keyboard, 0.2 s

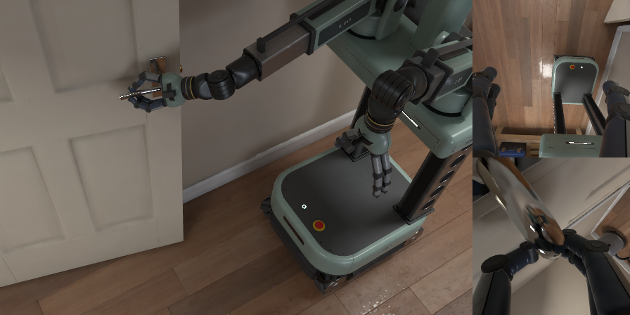R -194 1075 990, -92 36 16, 24 82 -52, 2, tips 0 -13 144, 12 1 144, -12 11 146. L 346 974 711, 0 100 0, -52 0 85, 126, tips 0 75 145, 12 -74 147, -12 -74 147. Camera 2091, 6 80 59, 100 -7 0

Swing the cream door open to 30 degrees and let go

R> d7 r2 s43 k5 e4 x2 index 0 1 0 middle 0 -1 -1
